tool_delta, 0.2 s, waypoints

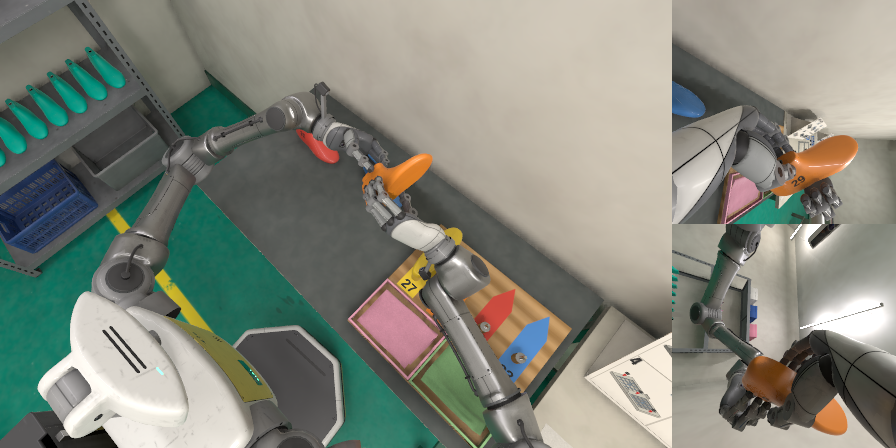R 56 666 365, -29 5 96, -75 -63 -20, 66, tips 12 10 134, 25 92 135, 7 92 135, -11 92 131. L 37 670 427, 37 -17 -91, -79 -57 -21, 16, tips 16 -35 134, 25 -67 135, 6 -68 135, -12 -66 131. Base. Camera 978, -7 91 40, 100 7 0

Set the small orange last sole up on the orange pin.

R501500504500500500495t500501500i500499500m500497500r500499500 L501501501500500500485t498467485i497520491m500508496r500504499 B500500500
